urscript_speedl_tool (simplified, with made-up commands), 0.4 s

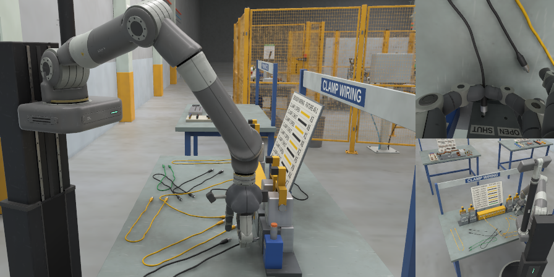R 99 519 976, 0 100 0, -5 0 100, 0, tips 0 -12 158, 30 100 173, 0 8 161, -30 102 173. Base. Camera 1409, 0 22 97, 100 0 0

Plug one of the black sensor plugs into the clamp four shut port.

speedl(in_tool([-0.013, -0.001, 0.003, 0.00, 0.00, 0.00]), a=5)
rq_move(254)
set_thumb([0.000, 0.006, -0.004])
set_index([0.000, -0.006, 0.004])
set_middle([0.000, -0.005, -0.005])
set_ring([0.000, -0.010, 0.005])
set_base([0.000, 0.000, 0.000])
